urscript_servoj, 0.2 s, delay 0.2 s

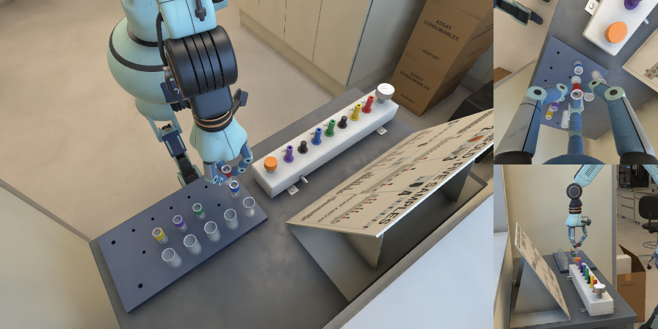R joints 11 25 107 2 40 -13, 456 -90 113, 1 0 -100, 100 1 1, 11, tips 0 -13 146, 13 8 146, -11 6 146. Torso joints 280. Base. Camera 746 -203 592, -48 27 -83, 56 83 -5
servoj([0.1889, 0.4409, 1.8705, 0.0386, 0.6917, -0.2269])
rq_move(234)
set_thumb([0.000, -0.013, 0.146])
set_index([0.013, 0.008, 0.146])
set_middle([-0.011, 0.006, 0.146])
set_torso([0.280])
set_base([0.000, 0.000, 0.0000])

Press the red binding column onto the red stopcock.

servoj([-0.0108, 0.3727, 1.8758, -0.0015, 0.7560, 0.0018])
rq_move(255)
set_thumb([0.000, 0.002, 0.138])
set_index([-0.007, -0.005, 0.132])
set_middle([0.011, -0.004, 0.132])
set_base([0.000, 0.000, -0.0001])
